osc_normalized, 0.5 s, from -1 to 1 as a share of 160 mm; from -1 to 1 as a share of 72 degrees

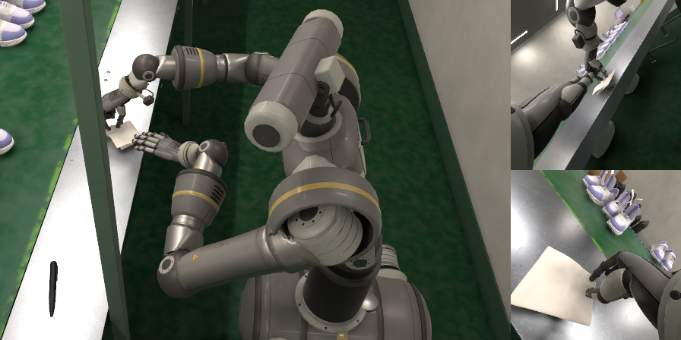R 665 -353 819, 1 1 -100, 95 31 1, 4, tips 12 28 105, 18 54 106, 5 36 58, -8 34 51, -18 33 47. L 513 -215 837, 35 -14 -93, -78 50 -37, 25, tips 47 -87 62, 23 -120 81, 3 -129 86, -15 -122 82, -33 -103 71. Camera 360 800 1910, -6 -69 -73, -99 -2 11

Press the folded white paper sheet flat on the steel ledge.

[0.012, -0.030, 0.011, 0.000, 0.000, 0.000, 0.89, 0.000, -0.018, 0.000, 0.000, 0.000, 0.000, 0.000, 0.000, 0.000, 0.000, 0.000, 0.000, 0.000, 0.000, 0.000, 0.000, 0.000, 0.000, 0.000, 0.000, 0.000, 0.38, 0.000, 0.000, 0.000, 0.000, 0.000, 0.000, 0.000, 0.000, 0.000, 0.000, 0.000, 0.000, 0.000, 0.000, 0.000]
